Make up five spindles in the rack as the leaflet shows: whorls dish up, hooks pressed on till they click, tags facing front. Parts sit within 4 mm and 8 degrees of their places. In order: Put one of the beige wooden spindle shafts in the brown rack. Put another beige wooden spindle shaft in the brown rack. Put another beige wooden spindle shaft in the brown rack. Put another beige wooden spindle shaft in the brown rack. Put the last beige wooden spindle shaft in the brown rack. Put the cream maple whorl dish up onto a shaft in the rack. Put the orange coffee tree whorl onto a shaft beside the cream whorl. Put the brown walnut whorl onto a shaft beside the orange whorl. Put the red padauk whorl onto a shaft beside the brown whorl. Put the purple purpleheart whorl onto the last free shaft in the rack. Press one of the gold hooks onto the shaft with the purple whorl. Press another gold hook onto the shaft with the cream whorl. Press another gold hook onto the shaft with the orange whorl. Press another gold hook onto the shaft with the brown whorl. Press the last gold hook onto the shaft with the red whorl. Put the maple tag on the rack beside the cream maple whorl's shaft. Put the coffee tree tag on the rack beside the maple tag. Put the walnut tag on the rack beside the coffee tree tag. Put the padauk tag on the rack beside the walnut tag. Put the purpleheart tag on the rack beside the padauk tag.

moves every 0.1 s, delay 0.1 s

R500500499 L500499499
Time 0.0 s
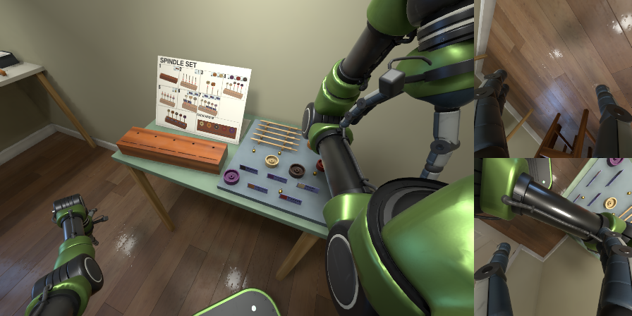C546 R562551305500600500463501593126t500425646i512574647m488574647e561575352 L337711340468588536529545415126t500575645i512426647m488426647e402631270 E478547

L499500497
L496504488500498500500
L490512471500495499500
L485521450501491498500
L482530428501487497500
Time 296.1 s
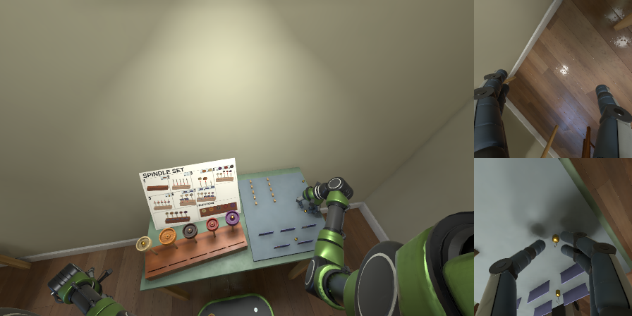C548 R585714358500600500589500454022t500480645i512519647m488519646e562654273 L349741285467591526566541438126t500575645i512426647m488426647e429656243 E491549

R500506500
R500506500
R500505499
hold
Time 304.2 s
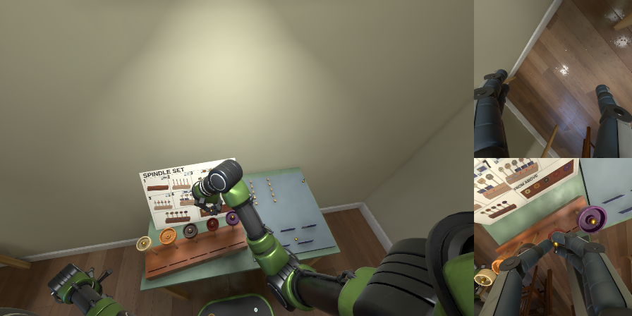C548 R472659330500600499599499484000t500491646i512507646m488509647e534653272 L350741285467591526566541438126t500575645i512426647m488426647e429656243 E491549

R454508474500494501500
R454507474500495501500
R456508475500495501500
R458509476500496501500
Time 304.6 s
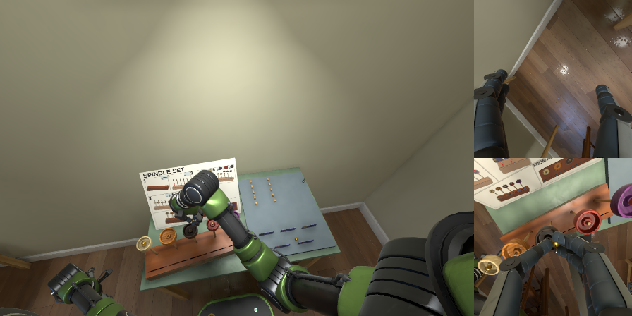C548 R456662321500600500600500492000t500491646i512507646m488509647e529652271 L350741285467591526566541438126t500575645i512426647m488426647e429656243 E491549

R464508479500497501500
R470507481500497501500
R480505486
R487503491
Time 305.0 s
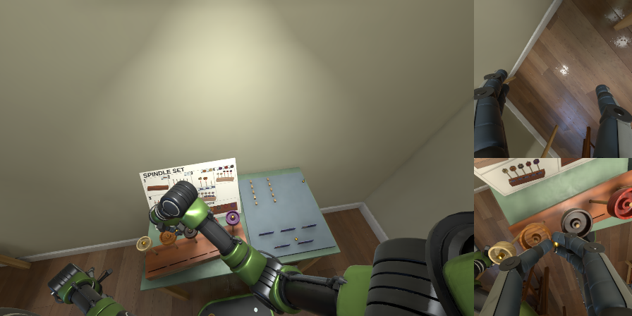C548 R442665314500600500600500497000t500491646i512507646m488509647e523650271 L350741285467591526566541438126t500575645i512426647m488426647e429656243 E491549

R495501495
hold
hold
hold
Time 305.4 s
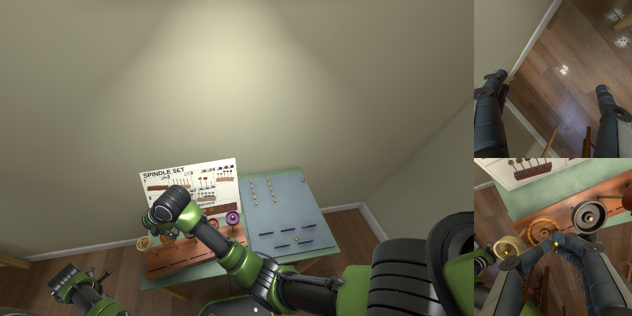C548 R439666312500600500600500497000t500491646i512507646m488509647e522650270 L350741285467591526566541438126t500575645i512426647m488426647e429656243 E491549

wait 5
R500501499
R497502500
R492504502
R489505503
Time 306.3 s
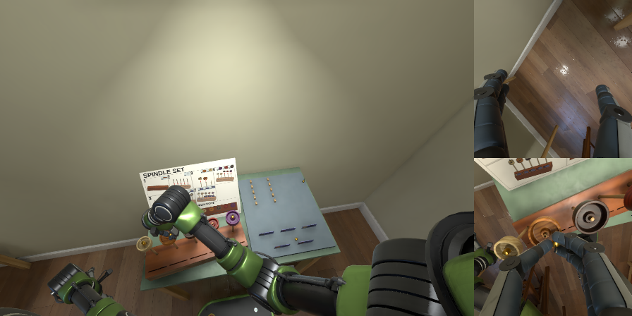C548 R438667312500600500600500497000t500491646i512507646m488509647e521650270 L350741285467591526566541438126t500575645i512426647m488426647e429656243 E491549

R490505503
R493505502
hold
R500502499
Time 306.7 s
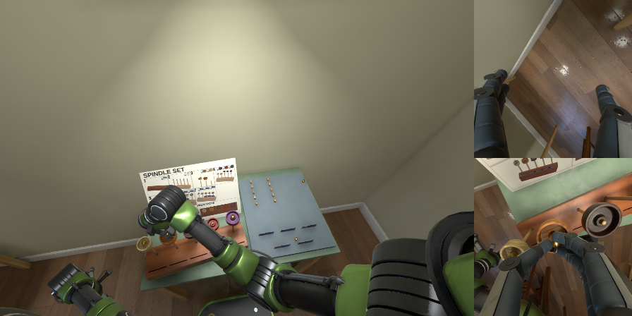C548 R435669314500600500600500497000t500491646i512507646m488509647e519649271 L350741285467591526566541438126t500575645i512426647m488426647e429656243 E491549

hold
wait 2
R501500499
R502501499
R502502499
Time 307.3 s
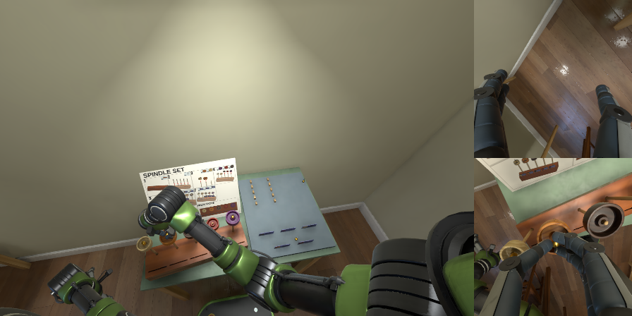C548 R434669314500600500600500497000t500491646i512507646m488509647e519649271 L350741285467591526566541438126t500575645i512426647m488426647e429656243 E491549

hold
R501501499
R501501499
R501501499
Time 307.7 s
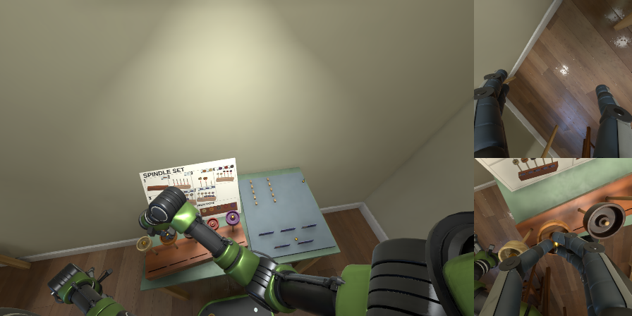C548 R435670313500600500600500497000t500491646i512507646m488509647e520649271 L350741285467591526566541438126t500575645i512426647m488426647e429656243 E491549

R501501499
R502502499
R502502499
R502502499
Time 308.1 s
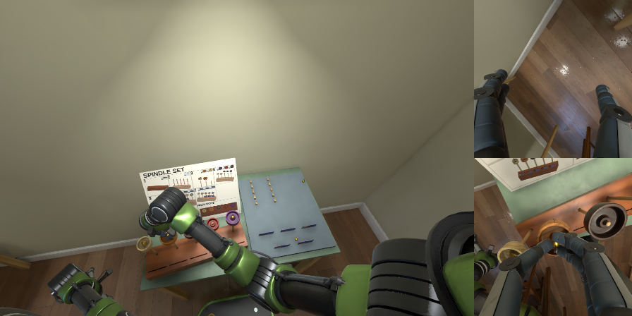C548 R435671313500600500600500497000t500491646i512507646m488509647e520649271 L350741285467591526566541438126t500575645i512426647m488426647e429656243 E491549

R501502499
R501502499
R501502499
R501502499
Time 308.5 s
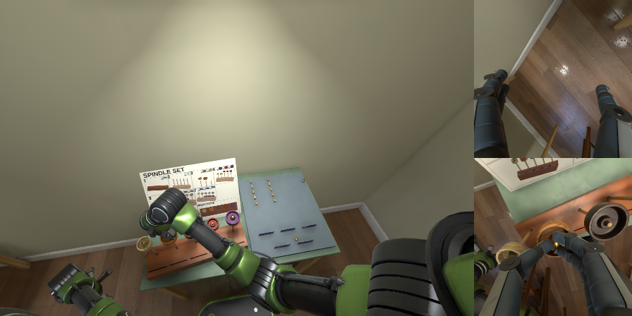C548 R435672313500600500600500497000t500491646i512507646m488509647e520649271 L350741285467591526566541438126t500575645i512426647m488426647e429656243 E491549

R501499499
hold
hold
hold
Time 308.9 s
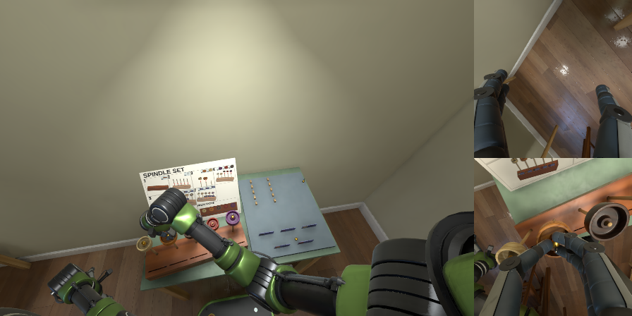C548 R435672313500600500600500497000t500491646i512507646m488509647e520649271 L350741285467591526566541438126t500575645i512426647m488426647e429656243 E491549

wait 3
R501498500
hold
R501497500
R501496499
hold
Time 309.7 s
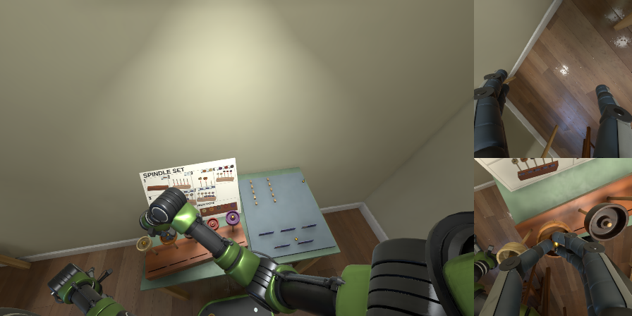C548 R435671314500600500600500497000t500491646i512507646m488509647e520649271 L350741285467591526566541438126t500575645i512426647m488426647e429656243 E491549

hold
hold
R502500499
R502502499
R501503499
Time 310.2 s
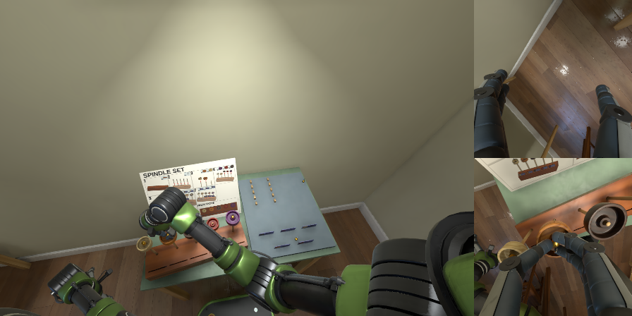C548 R435671313500600500600500497000t500491646i512507646m488509647e520649271 L350741285467591526566541438126t500575645i512426647m488426647e429656243 E491549

hold
R501501499
R501500499
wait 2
Rt500502499m500497499
Rt500500499i500501500m500500499
Rt500497500i500504500m500503500
Rt500496500i500505500m500503500
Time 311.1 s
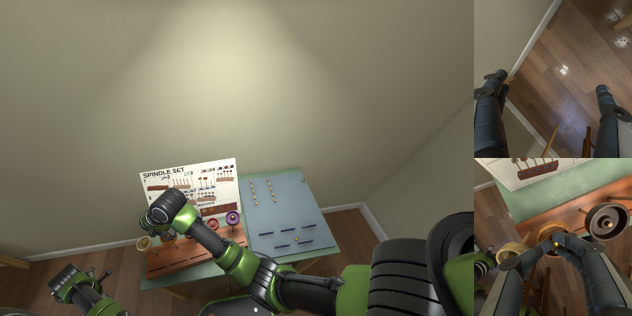C548 R435672313500600500600500497001t500491645i512507646m488509647e520649271 L350741285467591526566541438126t500575645i512426647m488426647e429656243 E491549

Rt500496500i500505500m500503500
Ri500504500
Rt500499500i500503500
Ri500501500
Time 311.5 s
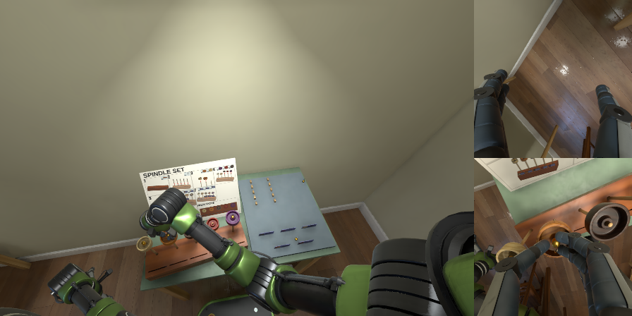C548 R435672313500600500600500497009t500486645i512512646m488513647e520649271 L350741285467591526566541438126t500575645i512426647m488426647e429656243 E491549

R501498499
R502496499i500499500
R502493499
R502491499m500499500
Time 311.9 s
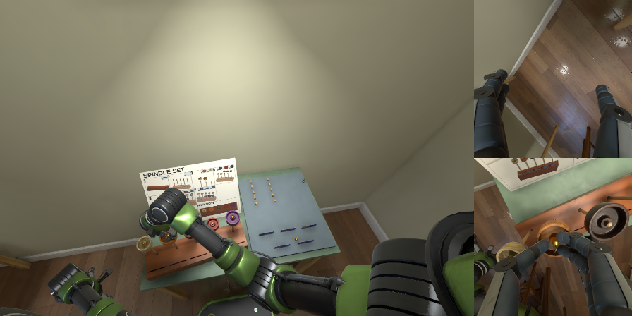C548 R435671313500600500600500497010t500486645i512513646m488513647e520649271 L350741285467591526566541438126t500575645i512426647m488426647e429656243 E491549

R501491499
hold
R501497499
hold
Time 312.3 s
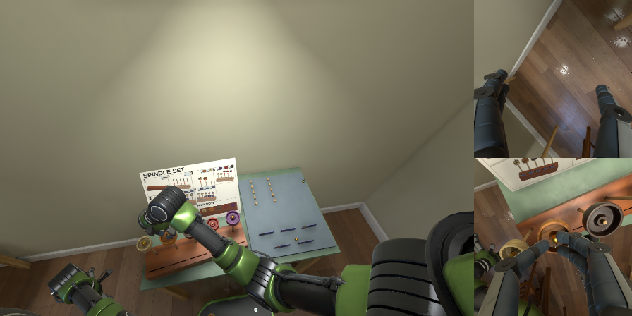C548 R435669313500600500600500497009t500486645i512513646m488512646e519649271 L350741285467591526566541438126t500575645i512426647m488426647e429656243 E491549

hold
R502497499t500494500i500506500m500507500
R501495499
R501492499
R501489499
R501486499
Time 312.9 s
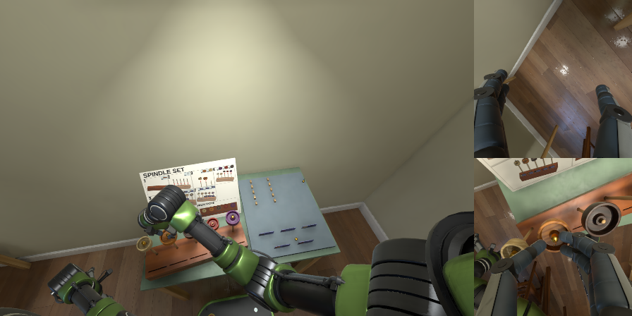C548 R435668313500600500600500497020t500481645i512518646m488518646e519649272 L350741285467591526566541438126t500575645i512426647m488426647e429656243 E491549

R501484500
R501482500
R501483500
R505487502500501500500
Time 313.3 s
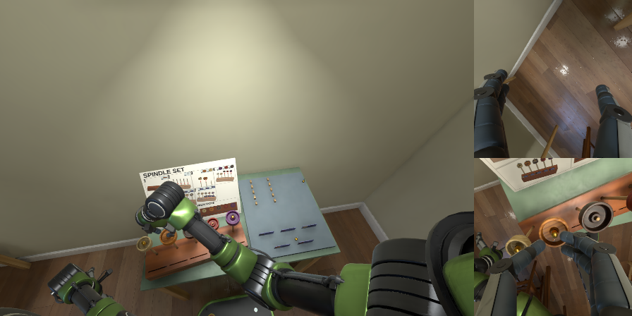C548 R435663313500600500600500497021t500480645i512518646m488519647e517648273 L350741285467591526566541438126t500575645i512426647m488426647e429656243 E491549

R511493506500502500500
R520496514501504500500
R530498521500506500500
R540500527500509500500
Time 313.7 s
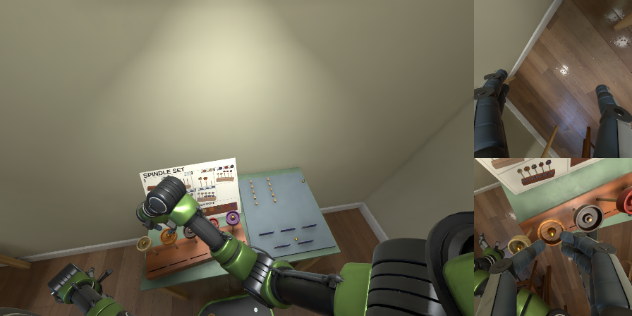C548 R437659316499600500600500496021t500480645i512519646m488519647e518648274 L350741285467591526566541438126t500575645i512426647m488426647e430656243 E491549

R546501531500510500500
R549505533500512500500
R550509533500512499500
R550510533500513499500
